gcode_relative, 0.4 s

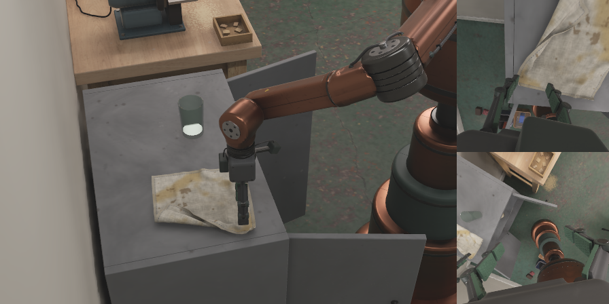R 502 94 1326, 0 0 -100, 0 -100 0, 138. L 306 719 957, -1 1 -100, 58 -82 -1, 71. Camera -309 1710 2177, 41 -62 -67, -85 -53 -3

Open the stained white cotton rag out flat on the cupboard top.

T2 G91 G1 X-9.5 Y19.1 Z0.0 A-0.1 B-0.1 C-4.1 S39.6
